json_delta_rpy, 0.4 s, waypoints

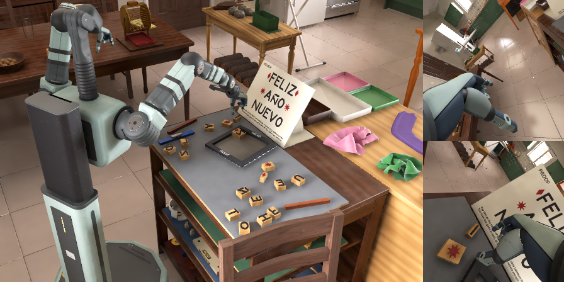R 663 -268 92, 0 0 -100, 98 -19 0, 36, tips 12 6 104, 12 73 105, 5 36 62, -8 34 55. L 468 312 331, 0 0 -100, -100 0 0, 60, tips 13 11 103, 13 -88 104, 5 -37 62, -8 -34 55. Base. Camera -915 -1102 1108, 71 44 -55, 53 -85 0

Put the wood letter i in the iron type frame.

{"right": {"position": {"x": 26.9, "y": 21.0, "z": -29.1}, "rotation": {"roll": 0.2, "pitch": -0.3, "yaw": 0.7}, "thumb": {"thumb_x": 0.1, "thumb_y": 0.1, "thumb_z": 0.0}, "index": {"index_x": 0.0, "index_y": 0.4, "index_z": 0.0}, "middle": {"middle_x": 0.0, "middle_y": 0.0, "middle_z": 0.1}, "ring": {"ring_x": 0.0, "ring_y": 0.0, "ring_z": 0.1}}, "left": {"position": {"x": -1.4, "y": 0.3, "z": 0.5}, "rotation": {"roll": 0.0, "pitch": -0.1, "yaw": 0.0}, "thumb": {"thumb_x": -0.1, "thumb_y": -0.3, "thumb_z": 0.1}, "index": {"index_x": 0.2, "index_y": -1.4, "index_z": -0.1}, "middle": {"middle_x": 0.0, "middle_y": 0.0, "middle_z": -0.1}, "ring": {"ring_x": -0.1, "ring_y": 0.1, "ring_z": -0.1}}}
